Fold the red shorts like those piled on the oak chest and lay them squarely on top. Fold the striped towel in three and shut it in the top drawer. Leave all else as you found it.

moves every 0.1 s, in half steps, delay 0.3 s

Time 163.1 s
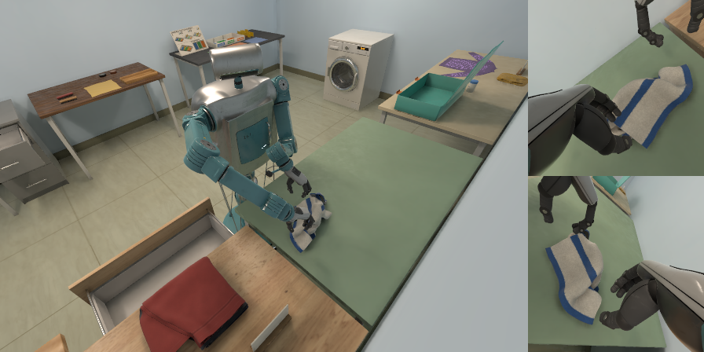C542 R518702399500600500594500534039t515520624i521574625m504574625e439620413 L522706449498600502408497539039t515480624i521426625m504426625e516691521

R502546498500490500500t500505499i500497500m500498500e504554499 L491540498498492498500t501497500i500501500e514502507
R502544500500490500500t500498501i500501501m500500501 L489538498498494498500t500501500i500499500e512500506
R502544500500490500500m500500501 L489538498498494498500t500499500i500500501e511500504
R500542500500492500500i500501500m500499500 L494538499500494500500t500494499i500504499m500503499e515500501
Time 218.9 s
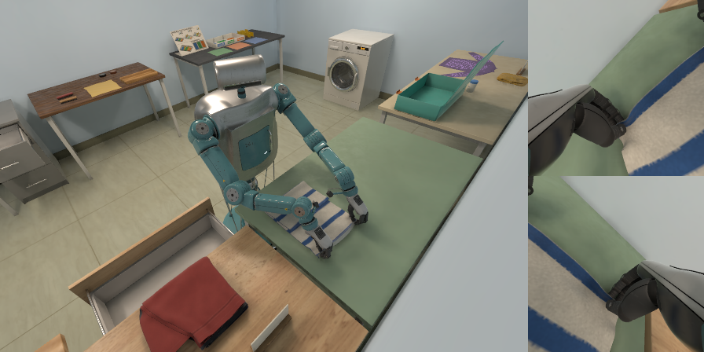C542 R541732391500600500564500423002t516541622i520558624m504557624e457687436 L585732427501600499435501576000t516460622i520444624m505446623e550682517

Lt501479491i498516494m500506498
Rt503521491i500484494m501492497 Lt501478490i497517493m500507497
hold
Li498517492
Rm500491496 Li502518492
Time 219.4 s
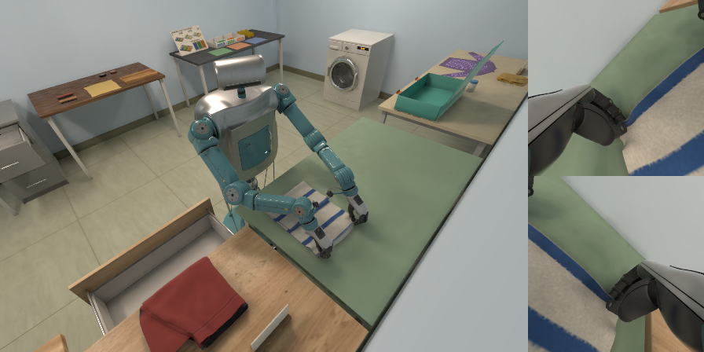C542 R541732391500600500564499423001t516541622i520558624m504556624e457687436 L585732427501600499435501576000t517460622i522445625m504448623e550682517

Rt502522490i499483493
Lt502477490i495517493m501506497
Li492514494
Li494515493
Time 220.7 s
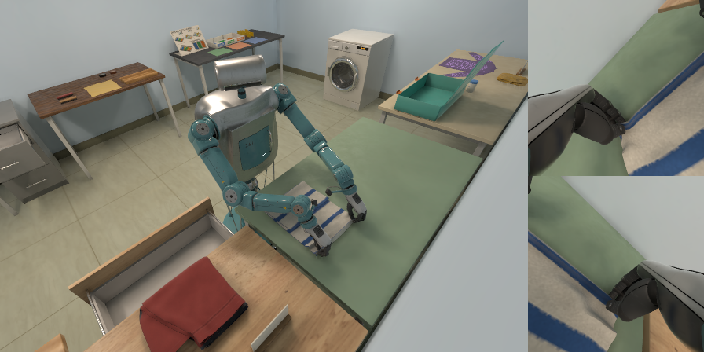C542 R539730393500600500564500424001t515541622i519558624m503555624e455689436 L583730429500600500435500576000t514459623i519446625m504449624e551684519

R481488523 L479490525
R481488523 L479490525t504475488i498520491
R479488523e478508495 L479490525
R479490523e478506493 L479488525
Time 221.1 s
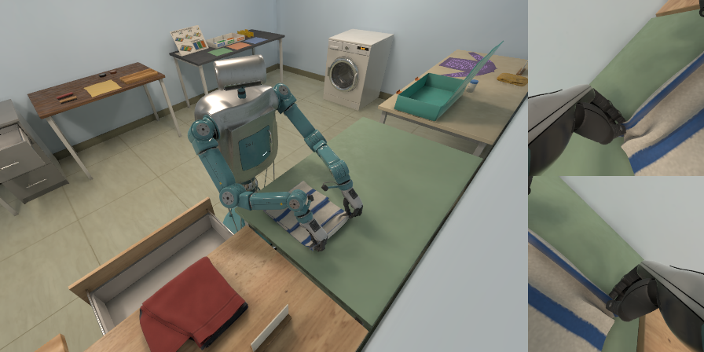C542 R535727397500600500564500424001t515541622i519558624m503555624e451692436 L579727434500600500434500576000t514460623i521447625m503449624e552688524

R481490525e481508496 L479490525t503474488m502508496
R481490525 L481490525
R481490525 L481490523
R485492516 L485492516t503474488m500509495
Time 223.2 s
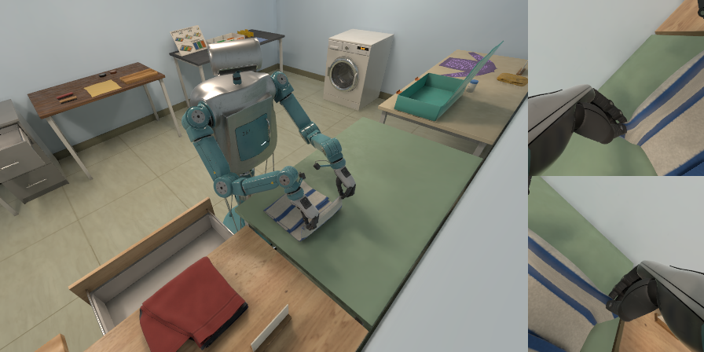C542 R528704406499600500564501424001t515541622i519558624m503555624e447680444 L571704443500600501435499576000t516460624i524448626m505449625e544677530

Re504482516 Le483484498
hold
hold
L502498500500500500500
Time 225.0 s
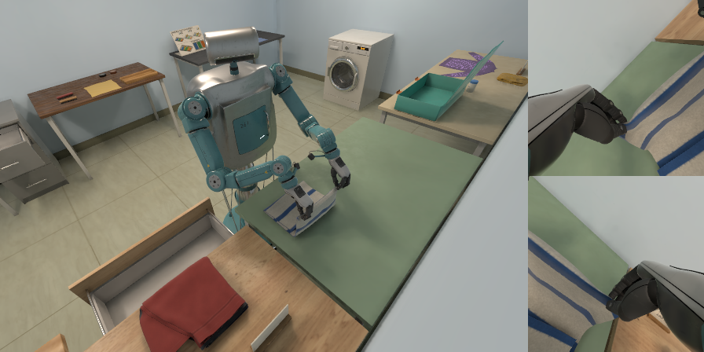C542 R522697413501600497564497423001t515541622i519558624m503555624e438675444 L565697451502600498435503576000t516460624i524448626m505449625e545674540

R479494525498500498500 L477494526
R479502523 L479502525500500498500
R481512523 L481512525
R481518523500500500500 L481518525
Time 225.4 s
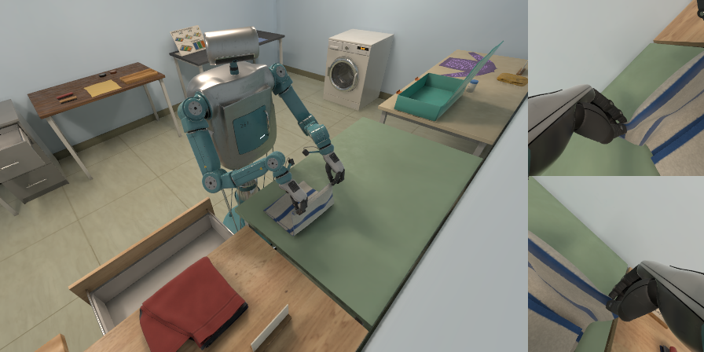C542 R518695419503600496564495423001t515541622i519558625m503555624e433678446 L561696456503600496434505575000t516460623i524448626m505449625e545676545

R481518523 L481518525498500498500
R480516521500500498500 L481518525
R481518523 L479516523
R481518523498500500500 L479516523
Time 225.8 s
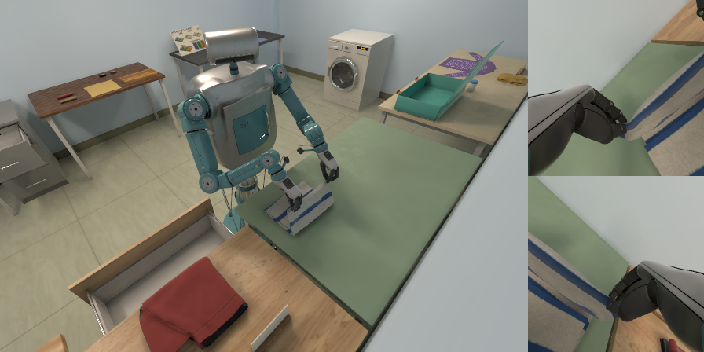C542 R514698424503600495564494423001t515541622i519558625m503555624e429681449 L556698462504600495435506575000t516460623i524448626m505449625e543679551

R481518523498500500500 L481518523500500500500
R482518522 L481518523500500498500
R481518523500500498500 L479516523
R481516523 L481516525498500498500
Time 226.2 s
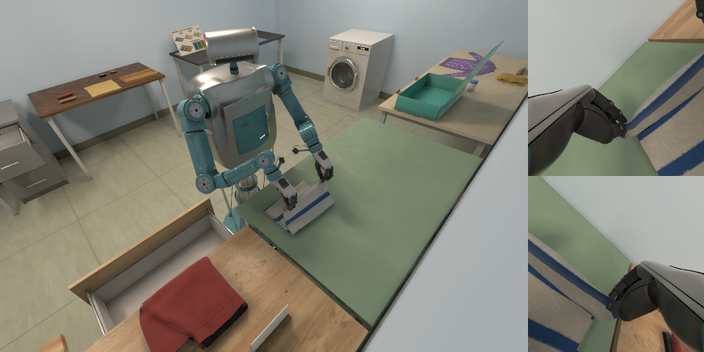C542 R509702429504600494564493423001t515541622i519558625m503555624e423684452 L552702467504600494435507575000t516460623i524448626m505449625e540682557

R481518523 L481518525
R482522522498500500500 L482522522
R484524520 L482526518
R486526518 L482526520
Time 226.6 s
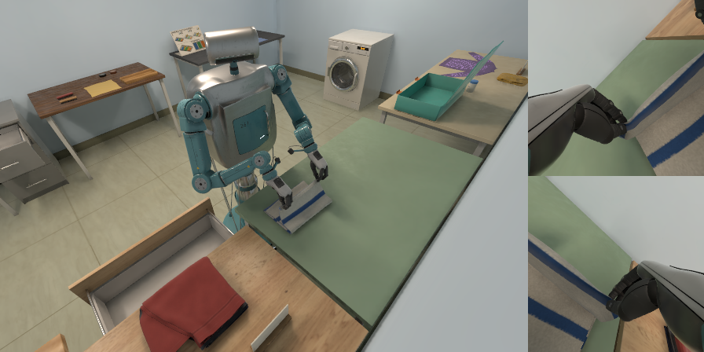C542 R505705434505600494564492424001t515541622i519558625m503555624e418686456 L548705472506600493435509575000t516460623i524448626m505449625e538684563

R484528518 L482526520
R484526520e476504510 L484526520
R484526520e477502509 L484526520
R484526520e478504511 L482526520
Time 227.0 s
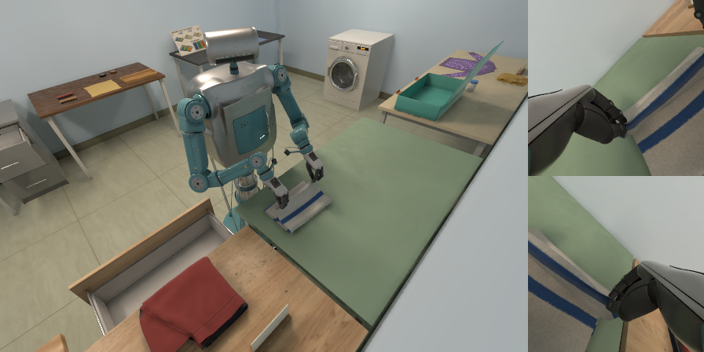C542 R502711438505600493564491424001t515541622i519558625m503555624e413687459 L544711476506600493435509575000t516460623i524448626m505449625e535686569

R484526520 L482526520
R482528520 L482526520
R484526520 L484526520
R486524518 L486524518
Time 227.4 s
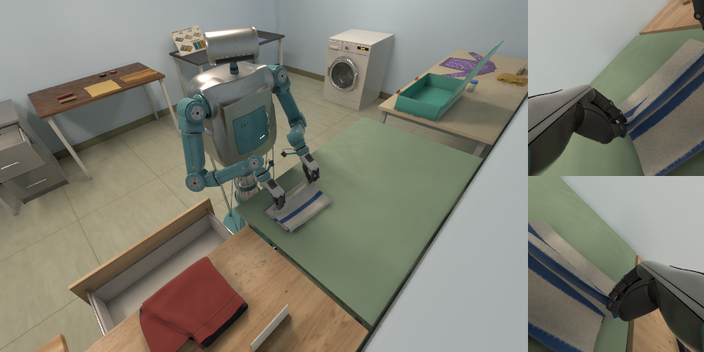C542 R499716442505600493564491424001t515541622i519558625m503555624e408688461 L540716481506600493435509575000t516460623i524448626m505449625e532687574

R489522513 L487522515e498498517
R490522512 L489522515
R490520512 L492520512
R494512508 L494512508
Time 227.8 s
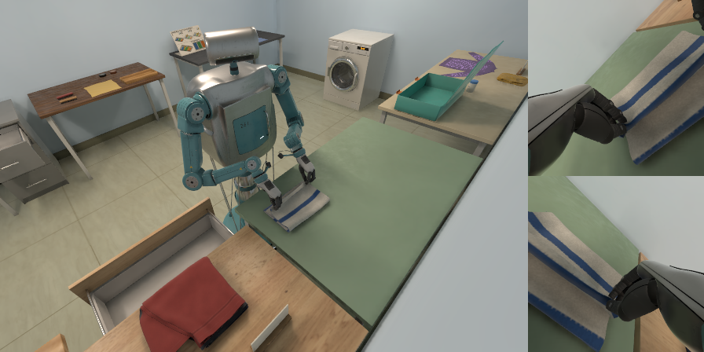C542 R495722446505600493564491424001t515541622i519558625m503555624e404688464 L537722485506600493435509575000t516460623i524448626m505449625e530687579

hold
hold
hold
R505500493 L506500492
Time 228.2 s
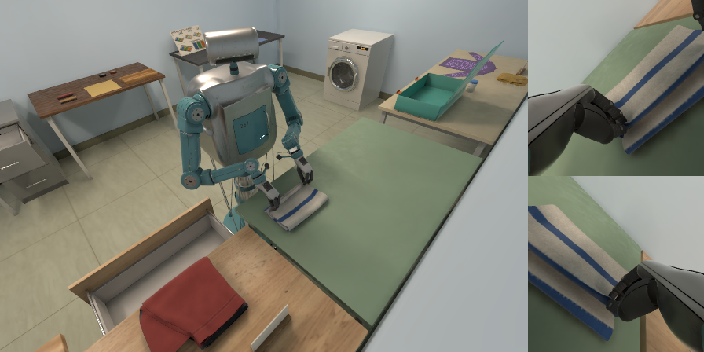C542 R494725448505600493564491424001t515541622i519558625m503555624e402689466 L535725487506600493435509575000t516460623i524448626m505449625e530687581

R511500485 L511500487
R514500482 L513502485
R514500482502502498500 L513500485
R514500482 L513500485
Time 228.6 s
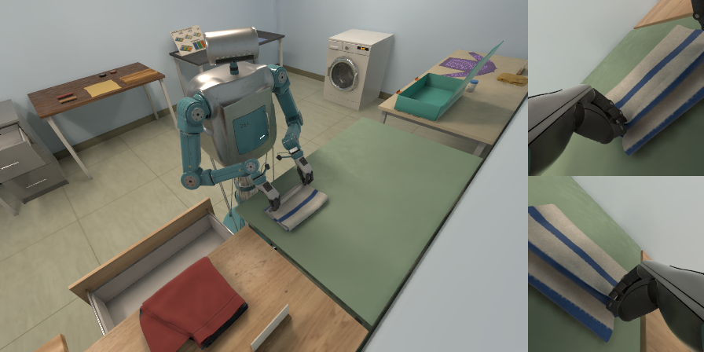C542 R495725447505600493564491424001t515541622i519558625m503555624e404689465 L536725486506600493435509575000t516460623i524448626m505449625e530687580

R513500483 L509502486
R505508493 L503510495
R497514503 L497514505
R495510505 L495510505
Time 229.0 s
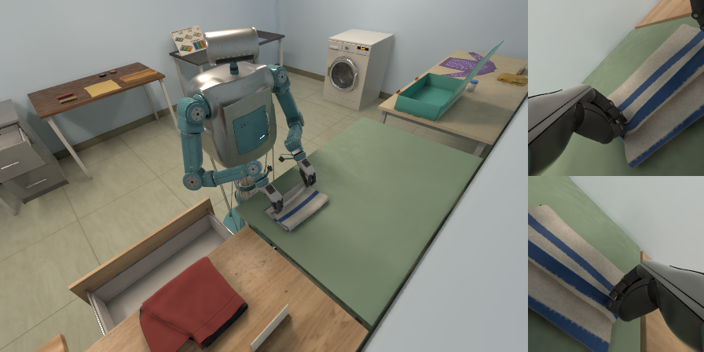C542 R498725443506600493563491423001t515541622i519558625m503555624e406688463 L539725482506600493435509575000t516460623i524448626m505449625e531687577

L498504502
hold
R500500500
hold
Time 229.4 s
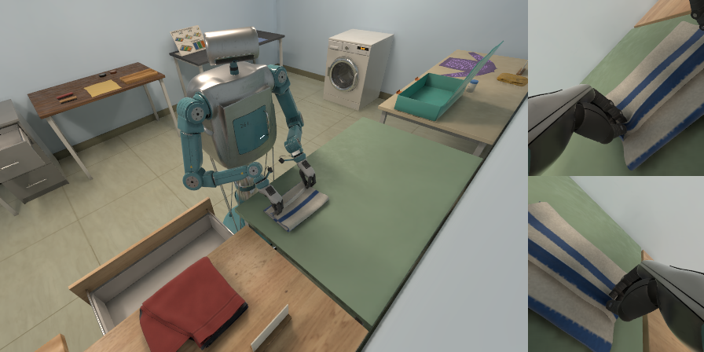C542 R497727443506600493563491423001t515541622i519558625m503555624e405689464 L538727483506600493435509575000t516460623i524447626m505449625e530687577

R497498503t502514494i502489496m501496498 L497498503t502483492i497511494m500503497
R495496505t501498500i502501499m501505500 L495496505t500500499i499496499m499492500
R494496508t500487502i502508501m501511501 L494496508t499512501i498487500m500489500
R494496508t499485502i500510501m501511501 L494496508t500516502i498486500m500486501
Rt499486502i500509501 Lt500515502i498488500m500488501
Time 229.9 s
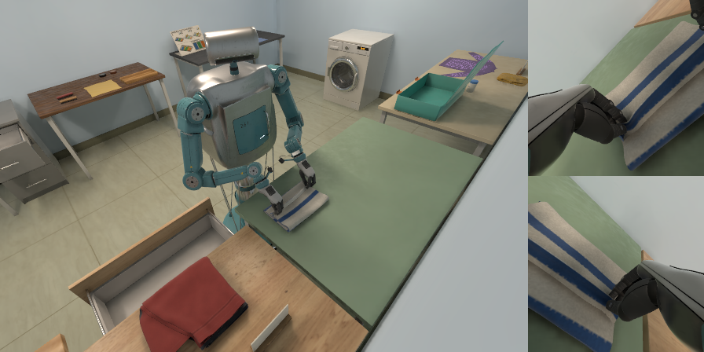C542 R497727444506600493563491423002t516541622i520558625m503556625e405689464 L538727483506600493435509575000t516459623i524446626m504448625e530687578

Rt500494500i500503500m500503500 Lt500506500i499495500m500493500
Rt500499500 Li499500500m500498500
Li500501500
Li500501500
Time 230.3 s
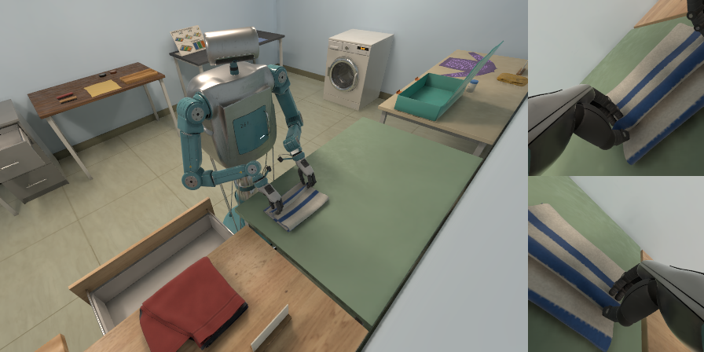C542 R496726445506600493563491423027t515526624i521568625m505568626e404689465 L537726484506600493435509575027t515474625i521432625m504433625e530687579

hold
R494500508502500502500 L495500505502500502500
R487500517503498505500 L489498515505500503500
R482498520506498507500e491498498 L484498520507500505500
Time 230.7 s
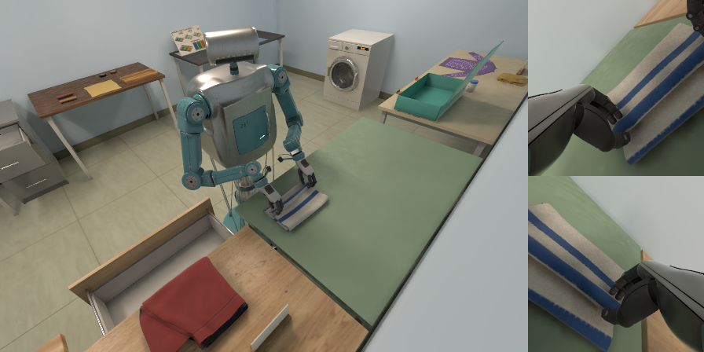C542 R496726445506600493563491423027t515526624i521567625m504568625e404689465 L537726484506600493435509575026t515474624i521432625m504432625e530687579

R482498520505500505500e491498498 L484498520507500505500
R482498520505500505500 L484498520507500505500
R481498523508500506500 L484498520505500505500
R482498522 L486498518505500505500
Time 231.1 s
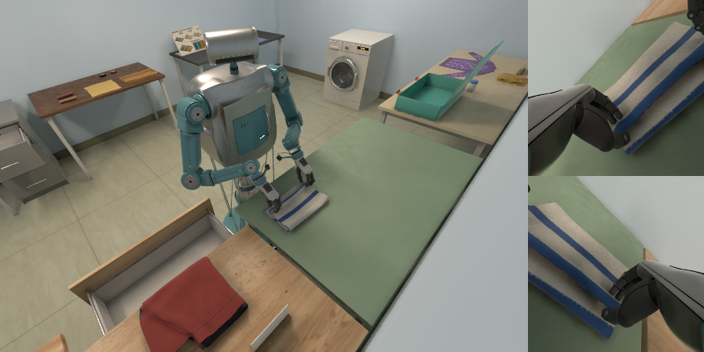C542 R493726449502600497564496423027t515526624i521567625m504568625e403688465 L534726488503600497435504576026t515474624i521433625m504432625e529687580

R484498520505500503500 L489498515505500505500
R486498518503500503500 L489496515
R487496515503500505500 L489496515503500503500
R494488510 L494488508505500503500
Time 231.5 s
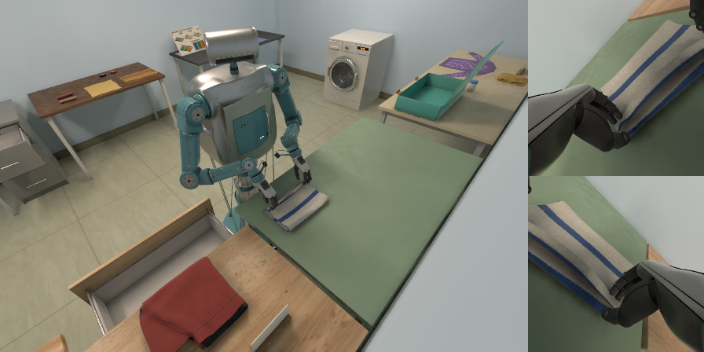C542 R489726454499600501564501423027t515526624i521567625m504568625e400689467 L531726492499600501435499576026t515474624i521433625m504432625e528687582

R500476500502500502500 L502478498e511498485
R505470495504500501500 L504470491502500502500
R505468495503500503500 L506468492503500503500
R505468495503500503500 L506468492
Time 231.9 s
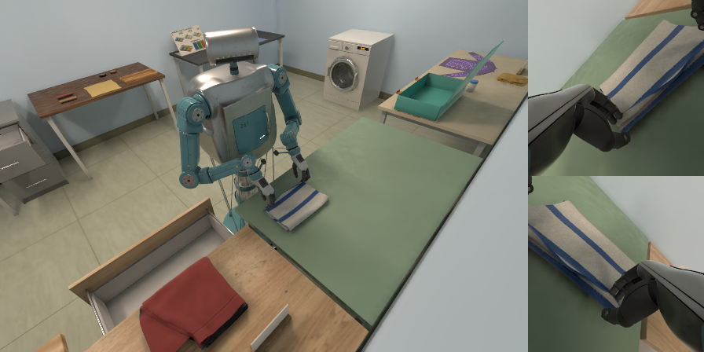C542 R487723456497600503564504423027t515526624i521567625m504568625e401689467 L530723494498600503435496576026t515474624i521433625m504432625e529687582

R505470493 L506472492502500502500
R505480495 L505482493
L502492498
L500498500
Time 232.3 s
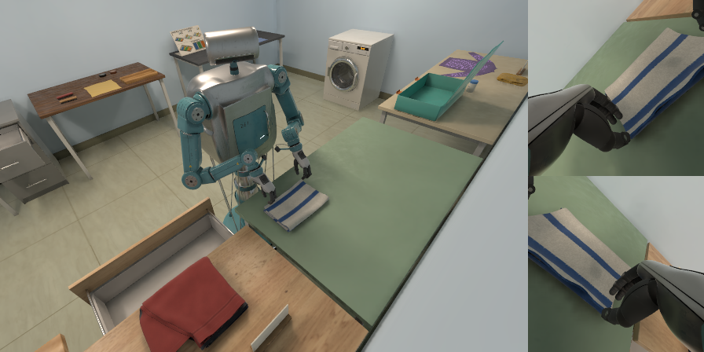C542 R488716455495600505564507423027t515526624i521567625m504568625e405689465 L531716492496600505435493575026t515474624i521433625m504432625e531687577

hold
R500498498t500498500i500502500m500502500 L502500498t500502500i500498500m500498500
R515492484502498502500t500493500i500507500m500507500 L513492483502500502500t500508500i500492500m500492500
R533484466505498503500t500487500i500513500m500512500 L529482465503500503500t500513500i500487500m500487500
